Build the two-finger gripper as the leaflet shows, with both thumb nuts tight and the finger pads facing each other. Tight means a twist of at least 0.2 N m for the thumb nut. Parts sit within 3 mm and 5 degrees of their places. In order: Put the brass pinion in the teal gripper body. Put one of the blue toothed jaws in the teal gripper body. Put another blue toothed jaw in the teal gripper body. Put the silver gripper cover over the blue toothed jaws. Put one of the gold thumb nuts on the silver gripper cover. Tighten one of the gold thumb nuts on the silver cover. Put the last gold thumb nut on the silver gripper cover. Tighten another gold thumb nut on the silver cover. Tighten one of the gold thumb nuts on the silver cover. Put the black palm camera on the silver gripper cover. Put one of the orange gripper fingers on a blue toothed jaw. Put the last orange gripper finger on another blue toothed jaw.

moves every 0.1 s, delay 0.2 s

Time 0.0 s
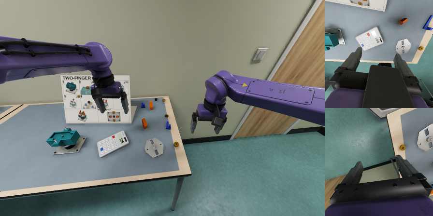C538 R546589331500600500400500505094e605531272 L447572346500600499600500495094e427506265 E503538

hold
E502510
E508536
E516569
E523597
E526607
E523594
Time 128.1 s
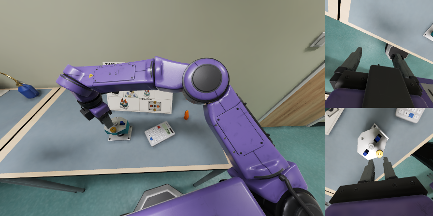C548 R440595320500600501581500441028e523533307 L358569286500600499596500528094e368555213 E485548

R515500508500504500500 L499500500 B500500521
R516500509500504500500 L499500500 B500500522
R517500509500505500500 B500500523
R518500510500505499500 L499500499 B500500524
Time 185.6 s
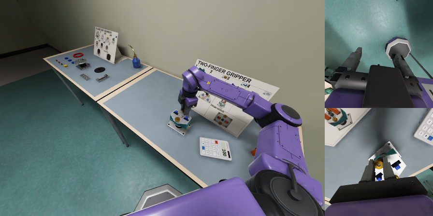C548 R530612351501600501534500406025e602575311 L360571288500600499597500525094e367556214 E485548

R500500500500501501514
R500500500500501501506
hold
R500499500500500500500
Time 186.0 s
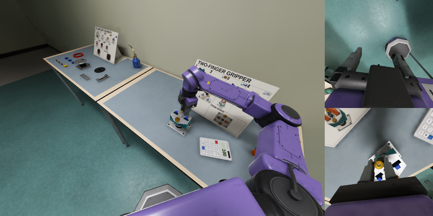C548 R530612351500600501533500406037e603575311 L360571288500600499597500525094e367556214 E485548

hold
hold
hold
R500494500500499500500e498502502
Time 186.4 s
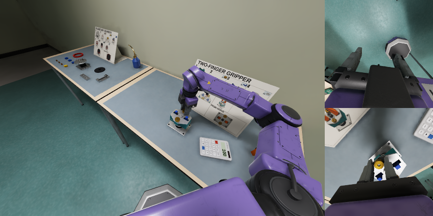C548 R530612351500600500533500405031e603575311 L360571288500600499597500525094e367556214 E485548

R499488499500497500500
R498483497500491500500
R496482495500485500500
R494488491500479500500
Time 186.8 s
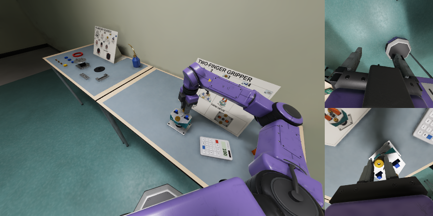C548 R530607351500600500536501407031e602573311 L360569288500600499597500525094e367555214 E485548

R492493489500477500500
R491498488500477500500
R491499489500477500500
R491500488500477500500
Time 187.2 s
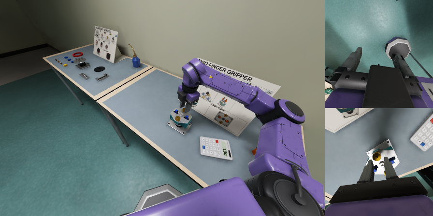C548 R527604348500600501559501419031e601570312 L360569288500600499597500525094e367555215 E485548

R492500489500476500500
R492500488500476500500
R491500488500477500500
R491500488500477500500
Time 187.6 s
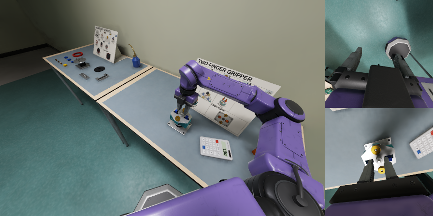C548 R524604344500600501579500439031e601569312 L360569288500600499597500525094e367555215 E485548

R490500488500477500500
R491502488500477500500
R491503488500478500500
R492506490500481500500
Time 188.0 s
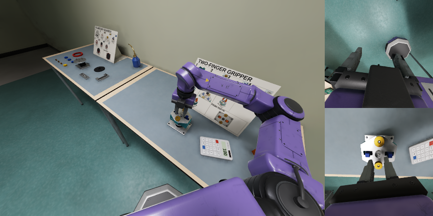C548 R521604339500600501593500463031e599568313 L360569288500600499597500525094e367555215 E485548

R493506492500485500500
R496505496500491500500
hold
hold
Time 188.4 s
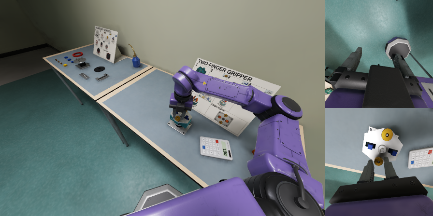C548 R518606336500600501598500482031e598568314 L360569288500600499597500525094e367555215 E485548

hold
R500502500
R500505500
R500508501
R500509501
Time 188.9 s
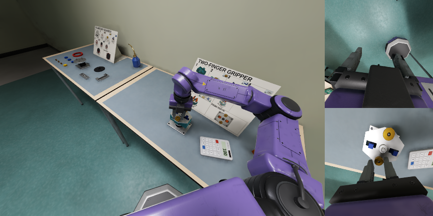C548 R518607336500600501598500483031e598568314 L360569288500600499597500525094e367555215 E485548

R500509500
R500507500
hold
R500502500
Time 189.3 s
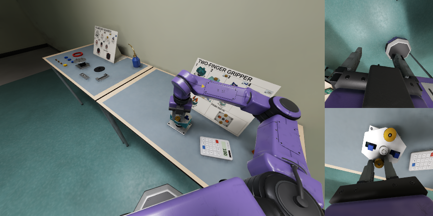C548 R518609336500600501598500483031e599569314 L360569288500600499597500525094e367555214 E485548

hold
hold
hold
R500500500500500500469
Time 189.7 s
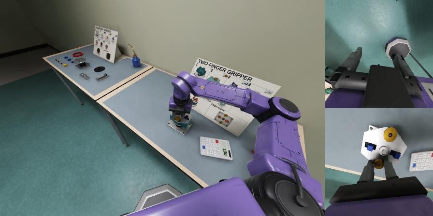C548 R518610336500600501598500483031e599570314 L360569288500600499597500525094e367555215 E485548

hold
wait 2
R500499500500501500500
R500499500500509500500e499505501
R500499500500519500500
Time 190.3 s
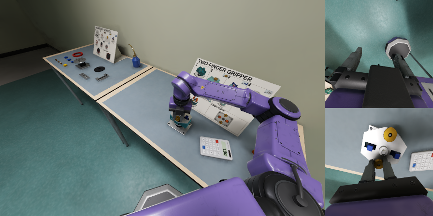C548 R518610336500600501598500482025e599570314 L360569288500600499597500525094e367555215 E485548

R500500500500527500500
R499500500500530500500
R499500500500529500500
R499500500500528501500
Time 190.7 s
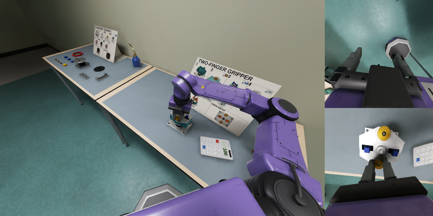C548 R518610336500600501592500462025e598571314 L360568288500600499597500525094e367554215 E485548

R499500500500520501500
hold
hold
R499500500500501500500
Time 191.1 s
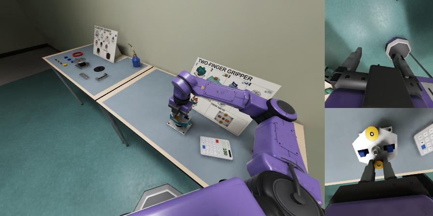C548 R518610337500600501577501437025e598572314 L360568288500600499597500525094e367554215 E485548

hold
R499500500500502500500
R499500501500507500500
R499500501500512500500
R499500501500512500500
hold
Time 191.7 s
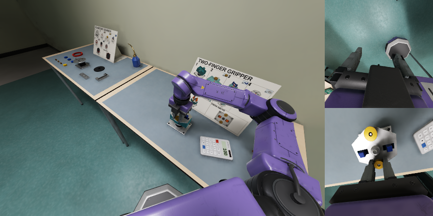C548 R518610337500600500574500433025e598572314 L360568288500600499597500525094e367554215 E485548

hold
hold
R499500501500500500514
R499500501500500501508
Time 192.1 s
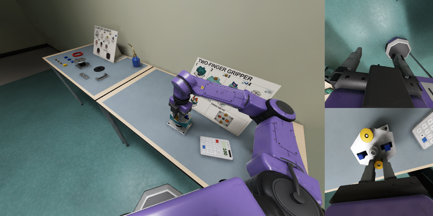C548 R518610337500600500568500427025e598572314 L360568288500600499597500525094e367554215 E485548

hold
hold
R501500499
hold
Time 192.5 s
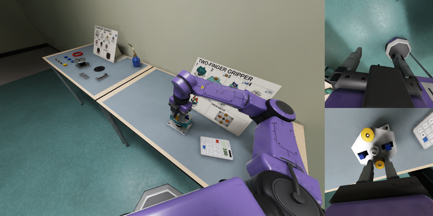C548 R518610337500600500568500427033e598573314 L360568288500600499597500525094e368554215 E485548

hold
hold
R500490500
R503480499500499500500
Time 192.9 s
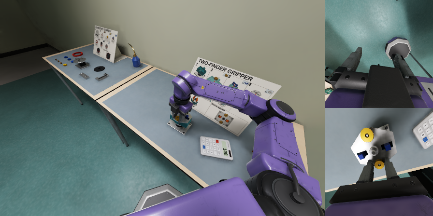C548 R518610337500600500568501427033e598573314 L360568288500600499597500525094e368554215 E485548

R515470498500495500500
R531469496500490500500
R547475494500485500500
R556484493500482500500
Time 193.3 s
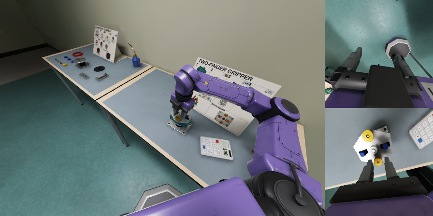C548 R523601336500600500572501430033e602568312 L361568288500600499597500525094e368554214 E485548

R560492493500481499500
R560495493500480499500
R560497491500480499500
R560498489500480499500
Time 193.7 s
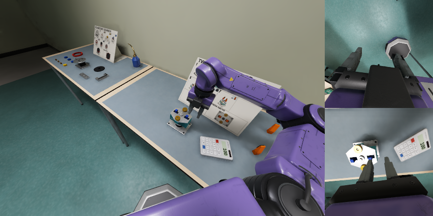C548 R542597334499600501585501448033e615566298 L360568288500600499597500525094e367554215 E485548

R560499487500481499500
R559499486499481499500e523504445
R557500483499481500500
R556501479499481499500
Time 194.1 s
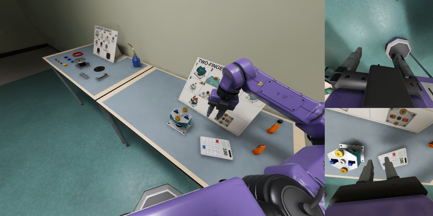C548 R562596329499600501595501469033e625568279 L360568288500600499597500525094e367554215 E485548

R556502475500481499500e511503437
R556502473500481499500
R555503471500481499500
R554504471499482499500e496496436
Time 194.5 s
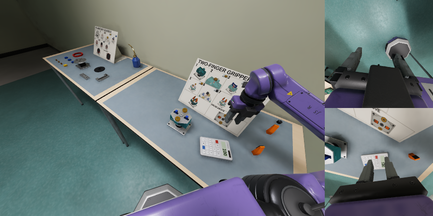C548 R582599321499600501600501491033e630571257 L360570288500600499597500525094e367556214 E485548

R554504472499482499500
R555503474499482499500
R556505477500482499500
R557505480500483499500
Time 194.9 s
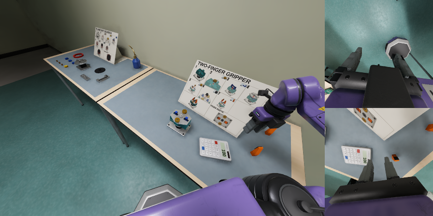C548 R600602312499600500599501513033e628572236 L360572288500600499597500525094e367558214 E485548

R558506483500485500500
R559507485500486500500
R560507487500486499500
R560508490500486499500
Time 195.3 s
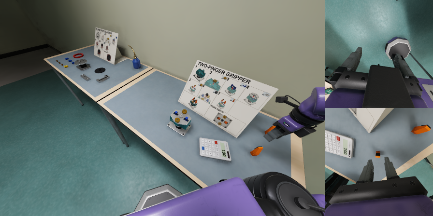C548 R617603306499600500596501530033e624570226 L360572288500600499597500525094e367557214 E485548

R560509496500486499500
R558512505500485499500
R552515518500484499500
R547518530500484499500
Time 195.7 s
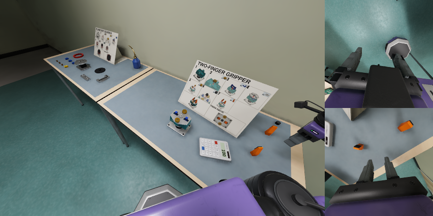C548 R640607303499600501588501547033e623566223 L360572288500600499597500525094e367558214 E485548

R543519538500485499500
R542520541500486499500
R540520541500487499500
R538520541500487499500
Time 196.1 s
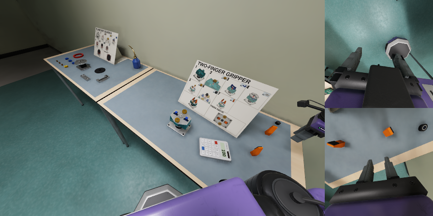C548 R656613314498600500578501563033e627566237 L360572288500600499597500525094e367557214 E485548

R536521542500489498500
R534523544500490498500
R530524548501491498500e496515564
R525523549501492499500
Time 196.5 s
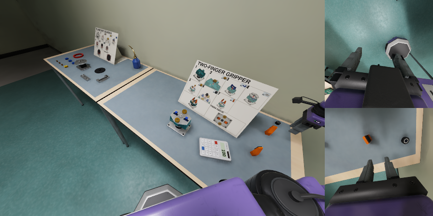C548 R668619326498600499569502572033e629567250 L360572288500600499597500525094e367557214 E485548

R518521544501494499500
R511516535
R506510521500498499500
R502504510
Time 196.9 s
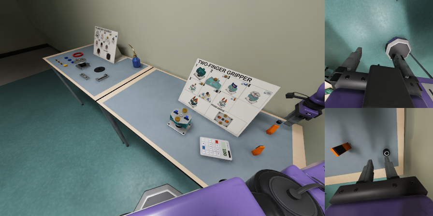C548 R677625342498600500562501578033e626570277 L360570288500600499597500525094e367556214 E485548

hold
hold
R500500501
hold
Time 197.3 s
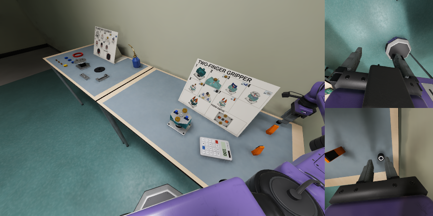C548 R677626345499600499562501579033e625571281 L360570288500600499597500525094e367556214 E485548

R500503502
R501505503
R502509504
R502512504
R502515504
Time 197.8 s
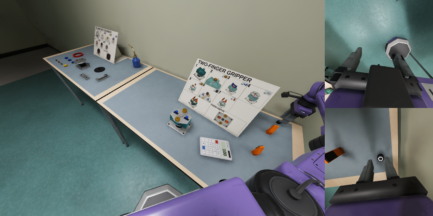C548 R677627346499600500562501579033e624571283 L360570288500600499597500525094e367556214 E485548

R502515503
R501513502
R501510501
R500506500
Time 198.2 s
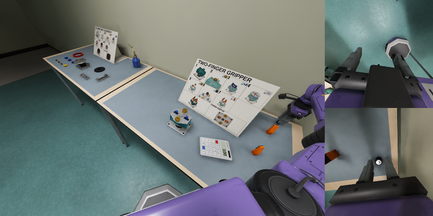C548 R678632347499600499562501579033e622573286 L360570288500600499597500525094e367556214 E485548

hold
hold
hold
R499499499
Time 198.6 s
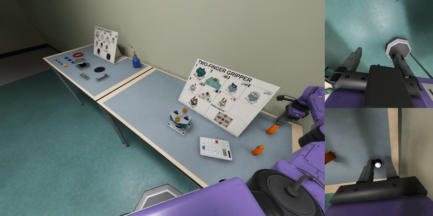C548 R678634347499600499562501579033e622573286 L360570288500600499597500525094e367556214 E485548

R499499497500500500467
hold
hold
hold
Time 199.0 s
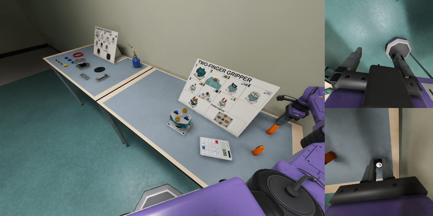C548 R678634346499600499562501579021e623573284 L360570288500600499597500525094e367556214 E485548

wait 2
R499489499
R498478495
R494465484
R490460471
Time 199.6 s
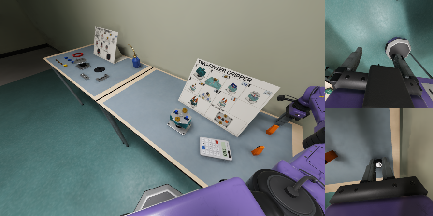C548 R678633346499600499562501579021e623573284 L360570288500600499597500525094e367556214 E485548

R485461459
R481466452
R474471451e507488434
R468474452500500501500
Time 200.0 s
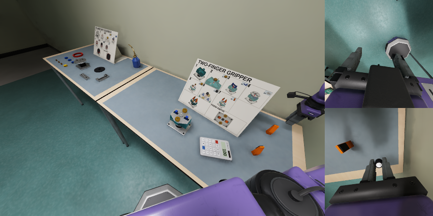C548 R674620336500600500562500579021e628569270 L360570288500600499597500525094e367556214 E485548

R462477454
R459480454
R457481456e489493447
R456481458
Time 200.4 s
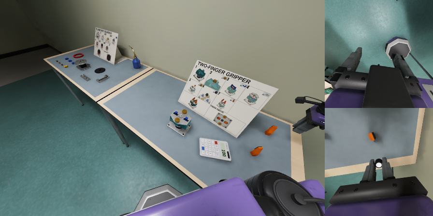C548 R662612318501600501562499579021e629568242 L360572288500600499597500525094e367557214 E485548

R453483461
R450483466
R445487477
R440489489
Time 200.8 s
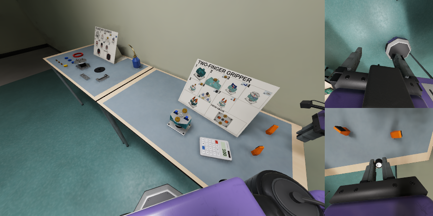C548 R646604304500600501562499579021e624564225 L360570288500600499597500525094e367556214 E485548

R437491502
R437492510
R438494515
R439495516
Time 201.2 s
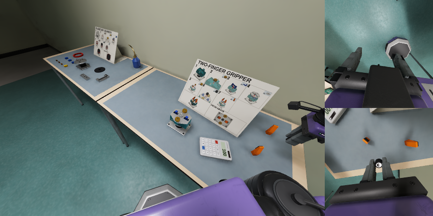C548 R625601303500600500562500579021e622566222 L360570288500600499597500525094e367556214 E485548

R438495518
R438495519
R439496522
R441497524
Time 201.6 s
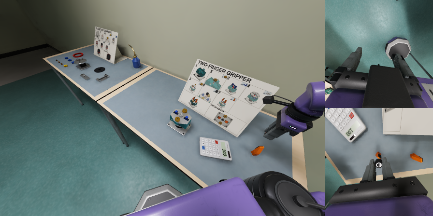C548 R604599309500600500562500579021e626568233 L360570288500600499597500525094e367556214 E485548

R443498526
R444498528
R444499528
R442500528
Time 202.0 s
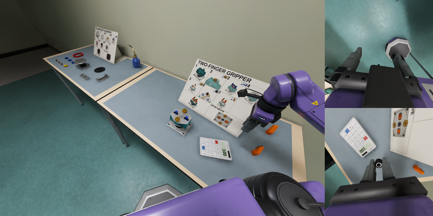C548 R585598317500600500562500579021e630569253 L360570288500600499597500525094e367556214 E485548

R441500527
R442500526
R442501525e476499564
R442502524
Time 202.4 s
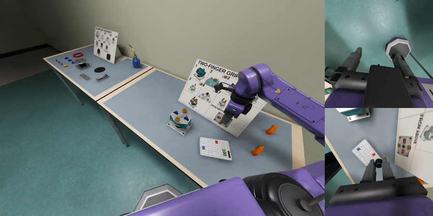C548 R565598327500600500562500579021e626568276 L360570288500600499597500525094e367556214 E485548

R441503523e466502560
R440503523
R438504522
R439503522
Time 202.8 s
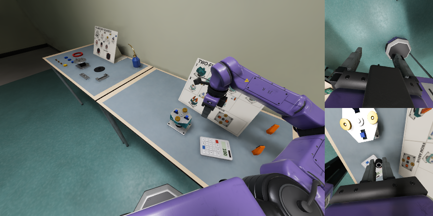C548 R548597334500600500562500579021e619566292 L360569288500600499597500525094e367555214 E485548

R447503519e458502540
R460503516
R476502510
hold
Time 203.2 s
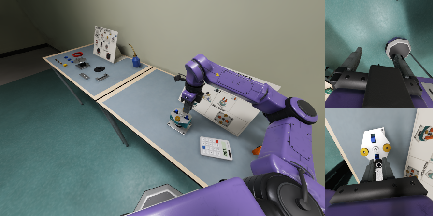C548 R529598341500600500562500579021e604567309 L360569288500600499597500525094e368555214 E485548

hold
hold
hold
R500503500
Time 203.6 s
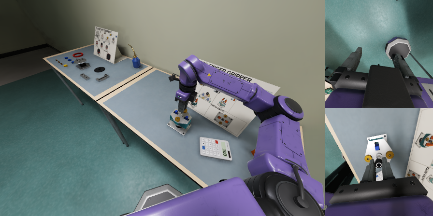C548 R524599343499600500562500579021e599568313 L360570288500600499597500525094e367556214 E485548

R500507500
R501513500
R501516501
R500515501
R500512501
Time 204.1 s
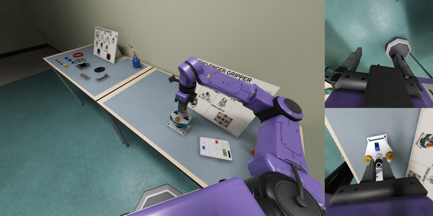C548 R524602343499600500562500579021e600570313 L360570288500600499597500525094e367556214 E485548

R500507500
hold
hold
hold
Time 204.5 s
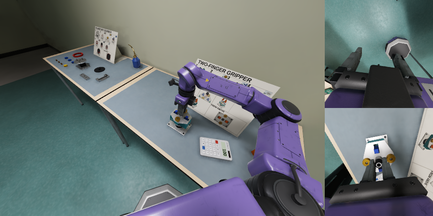C548 R524606343499600500562500579021e600571313 L360570288500600499597500525094e367556214 E485548

R500501500
R500502499
R500503499
R500504499
R500504500
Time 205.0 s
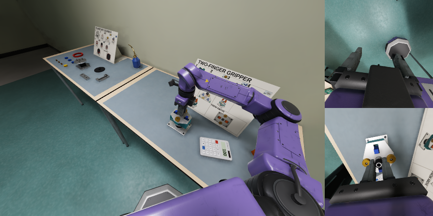C548 R524607343499600500562500579021e600571313 L360570288500600499597500525094e367556214 E485548

R500504500
hold
hold
hold
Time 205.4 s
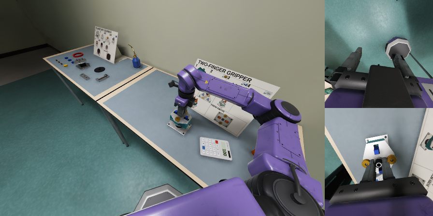C548 R524608343499600500562500579021e600572313 L360570288500600499597500525094e367556214 E485548

hold
R500501500
R500502500
R501503500
R501504500
R500505500
R500506500
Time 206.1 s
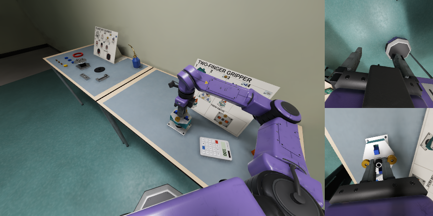C548 R524608343499600500562500579021e601572313 L360570288500600499597500525094e367556214 E485548

hold
hold
R500505500
R500504500
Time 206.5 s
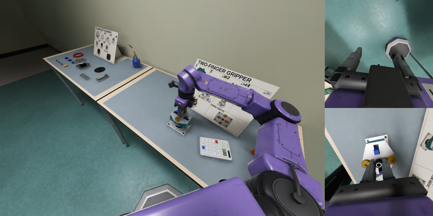C548 R524608343499600501562500579021e600572313 L360570288500600499597500525094e367556215 E485548

R500502500
R501500500
R501498500
R501497500
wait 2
R500497500500500500514
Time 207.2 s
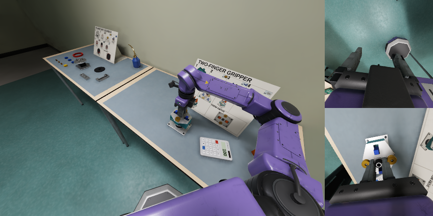C548 R525608343499600500562500579021e601572312 L360570288500600499597500525094e367556214 E485548

R500497500500500500510
hold
hold
hold
